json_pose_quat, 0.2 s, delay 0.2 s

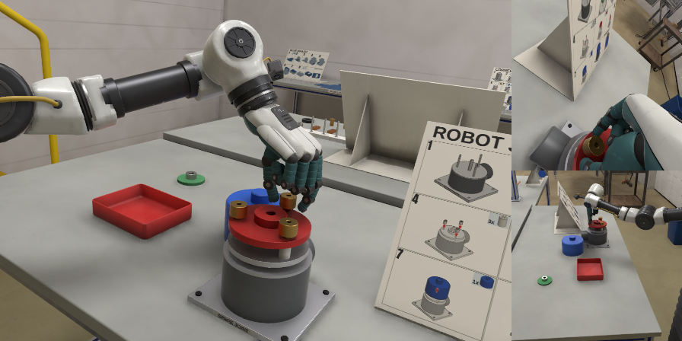R 565 -620 151, 1 2 -100, 11 -99 -2, 18, tips 16 24 124, 15 70 126, 6 43 74, -10 40 66, -21 39 59. Base. Camera 79 -900 387, 77 54 -33, 60 -80 8
{"arm": {"position": [0.565, -0.620, 0.151], "rotation": [0.009, -0.998, -0.056, -0.005], "gripper": 0.018, "thumb": [0.016, 0.024, 0.124], "index": [0.015, 0.070, 0.126], "middle": [0.006, 0.043, 0.074], "ring": [-0.010, 0.040, 0.066], "little": [-0.021, 0.039, 0.059]}, "base": [0.000, 0.000, 0.000]}

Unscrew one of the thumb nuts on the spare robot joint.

{"arm": {"position": [0.566, -0.620, 0.152], "rotation": [0.007, -1.000, -0.019, -0.002], "gripper": 0.017, "thumb": [0.016, 0.025, 0.124], "index": [0.015, 0.067, 0.126], "ring": [-0.010, 0.040, 0.065], "little": [-0.021, 0.040, 0.059]}}
